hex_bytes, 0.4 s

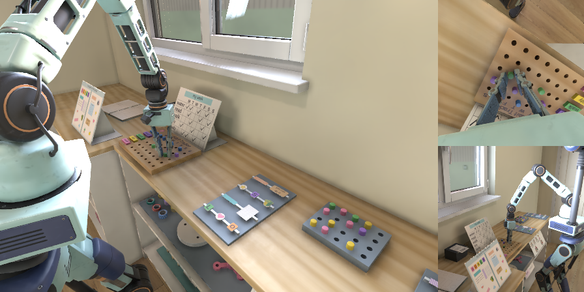R -220 476 844, 0 100 1, -100 0 8, 23. Base. Camera 1281, -1 48 88, 100 2 0

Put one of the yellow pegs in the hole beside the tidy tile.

8017EE70780080281DD40800800800
